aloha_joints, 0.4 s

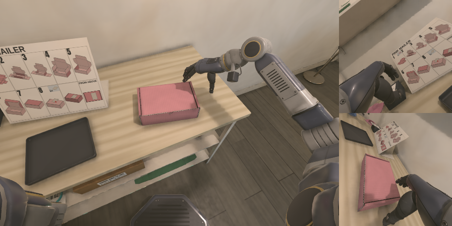R joints 42 66 -67 82 87 -69 -35, 555 -114 142, 6 13 -99, 43 89 14, 96, tips 15 -12 123, 21 105 124, 4 106 126, -12 107 122, -28 104 103. L joints 83 29 6 83 73 -81 -67, 324 644 148, 67 16 -73, -71 -15 -69, 33, tips 15 -23 124, 23 -71 125, 6 -71 125, -10 -40 66, -21 -39 59. Torso joints 584. Base. Head 0 55. Camera 105 1 594, 57 0 -82, 0 -100 0
[1.449, 0.506, 0.103, 1.445, 1.275, -1.418, -1.164, 0.35, 0.015, -0.023, 0.124, 0.023, -0.071, 0.125, 0.006, -0.071, 0.125, -0.010, -0.040, 0.066, -0.021, -0.039, 0.059, 0.739, 1.151, -1.171, 1.424, 1.514, -1.208, -0.616, 1.00, 0.015, -0.012, 0.123, 0.021, 0.105, 0.124, 0.004, 0.106, 0.126, -0.012, 0.107, 0.122, -0.028, 0.104, 0.103, 0.584, 0.000, 0.000, 0.000, 0.002, 0.966]

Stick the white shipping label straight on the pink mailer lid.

[1.456, 0.640, 0.183, 1.087, 1.337, -1.273, -1.396, 0.35, 0.015, -0.023, 0.124, 0.023, -0.071, 0.125, 0.006, -0.071, 0.126, -0.010, -0.040, 0.066, -0.021, -0.039, 0.060, 0.738, 1.151, -1.171, 1.423, 1.514, -1.208, -0.616, 1.00, 0.015, -0.012, 0.123, 0.021, 0.106, 0.124, 0.004, 0.106, 0.125, -0.012, 0.107, 0.122, -0.028, 0.104, 0.102, 0.584, 0.000, 0.000, 0.000, 0.003, 0.966]
